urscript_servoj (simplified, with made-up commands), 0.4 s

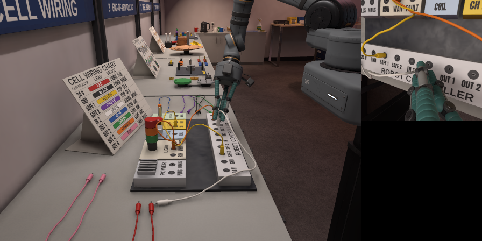R joints 89 -37 57 111 38 48 -157, 344 -274 101, 24 52 -82, 74 -64 -19, 16. Torso joints 860. Base. Camera 474 678 475, 1 -93 -37, -100 0 -2
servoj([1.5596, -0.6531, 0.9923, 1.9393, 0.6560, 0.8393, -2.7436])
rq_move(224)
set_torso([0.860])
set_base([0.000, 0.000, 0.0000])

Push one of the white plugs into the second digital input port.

servoj([1.5411, -0.6326, 1.0590, 1.8843, 0.6415, 0.8554, -2.7363])
rq_move(239)
set_base([0.000, 0.000, 0.0003])
